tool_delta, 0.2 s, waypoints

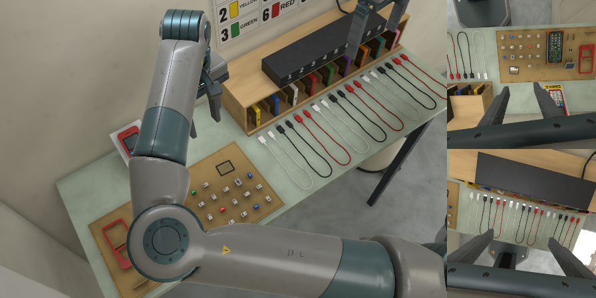R 305 629 679, 0 100 0, 80 0 60, 128. L -92 676 489, 0 100 0, -78 0 -62, 56. Base. Camera 904, -6 85 53, 100 7 0

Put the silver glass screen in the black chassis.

R500500500500500500500 L513570530500500498500 B500500500
